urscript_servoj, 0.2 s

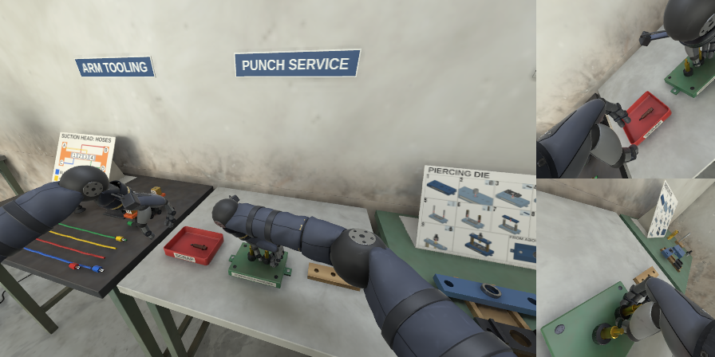R joints 84 -12 -94 52 -116 113 -42, 574 36 48, 0 0 -100, 23 -97 0, 19, tips 15 29 124, 21 64 125, 4 64 125, -13 59 122, -27 62 109. L joints 68 69 -53 102 80 -71 9, 556 341 164, 0 0 -100, -93 38 0, 40, tips 15 -19 124, 24 -74 125, 6 -75 126, -10 -40 66, -21 -39 60. Torso joints 657. Base. Camera 142 6 548, 89 5 -46, 6 -100 0
servoj([1.4746, -0.2100, -1.6452, 0.9161, -2.0294, 1.9713, -0.7402]) # right
rq_move(203) # right
set_thumb([0.015, 0.029, 0.124]) # right
set_index([0.021, 0.064, 0.125]) # right
set_middle([0.004, 0.064, 0.125]) # right
set_ring([-0.013, 0.059, 0.122]) # right
set_little([-0.027, 0.062, 0.109]) # right
servoj([1.1864, 1.1969, -0.9252, 1.7875, 1.3970, -1.2409, 0.1488]) # left
rq_move(149) # left
set_thumb([0.015, -0.019, 0.124]) # left
set_index([0.024, -0.074, 0.125]) # left
set_middle([0.006, -0.075, 0.126]) # left
set_ring([-0.010, -0.040, 0.066]) # left
set_little([-0.021, -0.039, 0.060]) # left
set_torso([0.657])
set_base([0.000, 0.000, 0.0000])

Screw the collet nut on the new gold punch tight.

servoj([1.4816, -0.1862, -1.6536, 0.9691, -2.0371, 1.9546, -0.7699]) # right
rq_move(243) # right
set_thumb([0.016, 0.033, 0.123]) # right
set_index([0.021, 0.062, 0.125]) # right
set_middle([0.004, 0.063, 0.125]) # right
servoj([1.1867, 1.1964, -0.9254, 1.7888, 1.3958, -1.2417, 0.1505]) # left
rq_move(150) # left
set_thumb([0.015, -0.020, 0.124]) # left
set_middle([0.006, -0.074, 0.126]) # left
set_ring([-0.010, -0.041, 0.065]) # left
set_little([-0.021, -0.039, 0.059]) # left
set_base([0.000, 0.000, -0.0001])
